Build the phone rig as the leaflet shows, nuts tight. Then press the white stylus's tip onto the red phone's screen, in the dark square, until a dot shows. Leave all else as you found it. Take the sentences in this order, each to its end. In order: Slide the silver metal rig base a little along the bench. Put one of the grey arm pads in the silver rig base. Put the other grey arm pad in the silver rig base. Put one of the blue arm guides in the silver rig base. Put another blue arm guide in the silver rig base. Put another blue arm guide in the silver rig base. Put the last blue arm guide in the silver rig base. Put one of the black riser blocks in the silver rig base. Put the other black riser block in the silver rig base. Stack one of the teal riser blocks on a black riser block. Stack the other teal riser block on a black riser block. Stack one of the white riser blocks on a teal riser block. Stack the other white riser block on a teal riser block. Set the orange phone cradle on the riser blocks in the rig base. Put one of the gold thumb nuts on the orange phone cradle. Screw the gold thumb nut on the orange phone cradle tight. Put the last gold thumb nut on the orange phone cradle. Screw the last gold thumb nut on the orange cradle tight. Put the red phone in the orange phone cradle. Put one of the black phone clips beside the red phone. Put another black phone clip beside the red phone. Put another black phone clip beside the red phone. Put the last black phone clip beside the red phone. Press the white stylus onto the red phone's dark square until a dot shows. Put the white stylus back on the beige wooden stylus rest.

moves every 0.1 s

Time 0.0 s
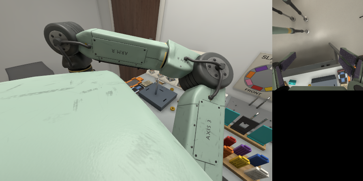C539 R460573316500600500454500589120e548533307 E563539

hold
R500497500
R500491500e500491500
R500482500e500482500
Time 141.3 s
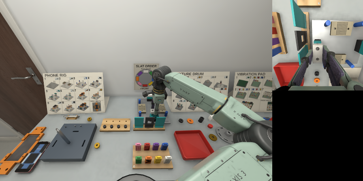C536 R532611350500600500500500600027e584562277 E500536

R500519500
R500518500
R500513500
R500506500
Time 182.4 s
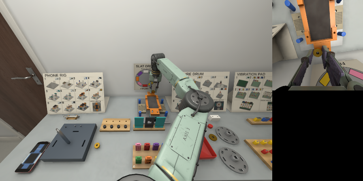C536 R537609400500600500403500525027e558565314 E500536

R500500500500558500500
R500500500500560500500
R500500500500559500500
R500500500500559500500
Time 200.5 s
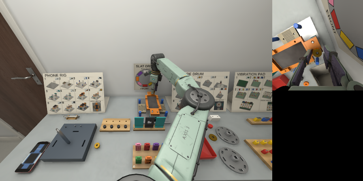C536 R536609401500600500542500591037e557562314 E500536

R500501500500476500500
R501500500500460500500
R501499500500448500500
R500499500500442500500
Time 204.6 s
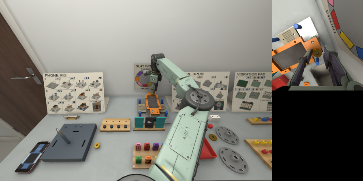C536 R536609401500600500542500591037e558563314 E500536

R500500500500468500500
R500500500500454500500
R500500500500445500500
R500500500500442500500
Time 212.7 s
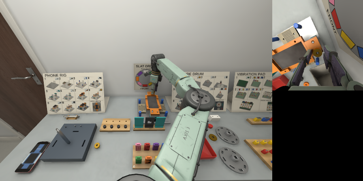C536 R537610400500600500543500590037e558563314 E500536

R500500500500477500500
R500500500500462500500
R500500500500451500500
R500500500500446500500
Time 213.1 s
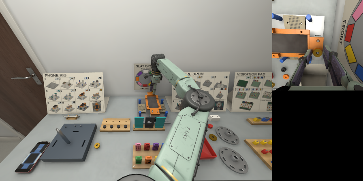C536 R536609400500600500488500599037e558564314 E500536

R500500500500445500500
R500500500500445500500
R500500500500446500500
R500500500500456500500
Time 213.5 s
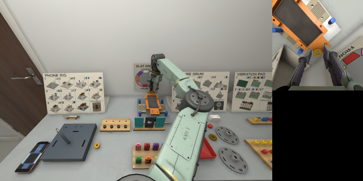C536 R537609400500600500422500563037e558565314 E500536

R500500501500468500480
R500500501500482500500
R500500500
hold
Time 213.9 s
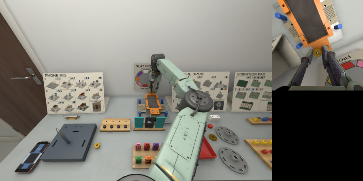C536 R537610400500600500410500544028e558565314 E500536

hold
hold
hold
hold
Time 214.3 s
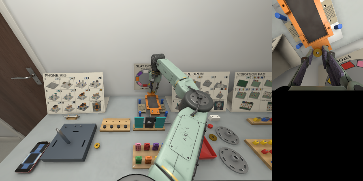C536 R537610400500600500410500544027e558565314 E500536

R500500500500502500500
R500500500500512500500
R500500500500525500500
R500500500500541500500
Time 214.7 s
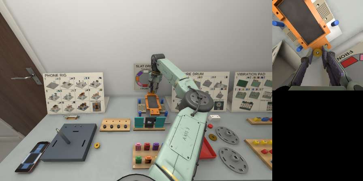C536 R537610400500600500423500564027e558565314 E500536

R500500500500553500500
R500500500500559500500
R500500501500559500500e500499499
R500500501500550500500
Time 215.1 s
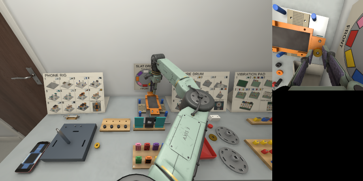C536 R537609400500600500481500598027e558564314 E500536

R500500501500538500500
R500500501500521499500
R500500501500509500500
hold
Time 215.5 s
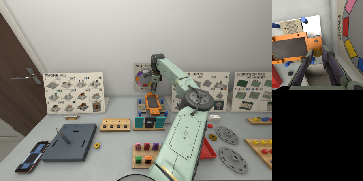C536 R537609400500600499516501599027e558563314 E500536

hold
hold
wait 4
R500500501501500500514
R500500501501500500510
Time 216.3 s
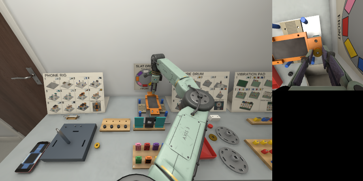C536 R537609400500600500516500599027e558563314 E500536

hold
hold
hold
hold
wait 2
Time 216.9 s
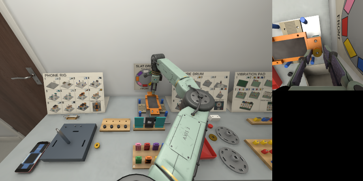C536 R537609401500600500516500599037e558563314 E500536

R498490498
R494482494
R483484482500499500500
R471493469
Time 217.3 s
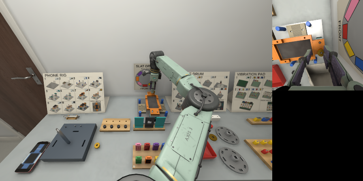C536 R532604396500600500515500599037e559561312 E500536

R460500459499498500500
R455504454499497500500e516502485
R454507453499497500500
R455507453499497501500
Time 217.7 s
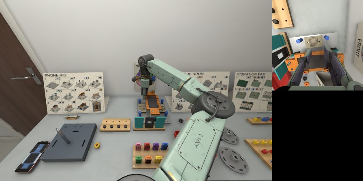C536 R514606378501600501512499599037e566560306 E500536

R453508452499497501500
R452508451
R453508451499498501500
R453507450499497501500
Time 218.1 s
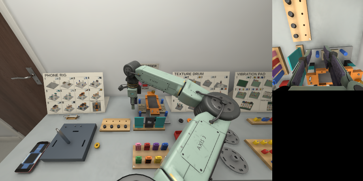C536 R498608360500600501509499600037e567560304 E500536

R453506450499497501500
R454506453499497500500
R453508452
R452508451499497501500
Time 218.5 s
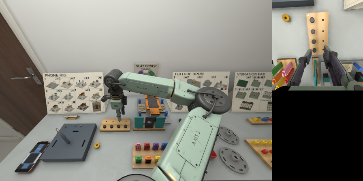C536 R479611341501600501505499600037e562557308 E500536

R453508451499497501500
R452508451499497501500
R454508452499498501500
R457508455499498501500
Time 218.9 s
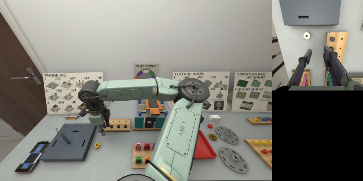C536 R458615319500600500501500600037e550553316 E500536

R465510464500498501500
R474513474
R485516486
R494516495
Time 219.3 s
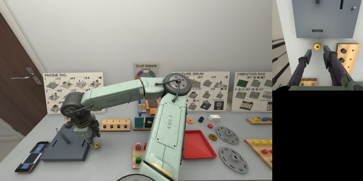C536 R449621309500600501499499600037e538552323 E500536

R500511499
hold
hold
hold
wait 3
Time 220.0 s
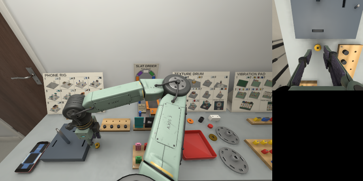C536 R449622309500600500499500600037e538553323 E500536

R499508501
R499516501500501500500
R500521500500502500500
R501521500e499511504
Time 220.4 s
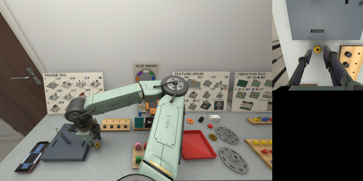C536 R448628309500600500501500600037e537555324 E500536

R501517500500501500500e499511504
R500513500
R500507500
hold
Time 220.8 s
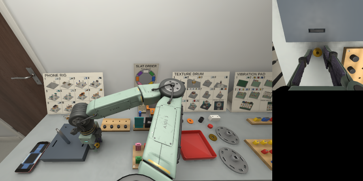C536 R449633309500600500502500600037e537559325 E500536

hold
hold
R500500500500500500483
hold
hold
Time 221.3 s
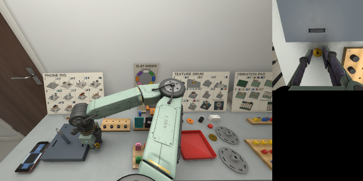C536 R449633309500600500502500600030e537559325 E500536

hold
hold
hold
hold
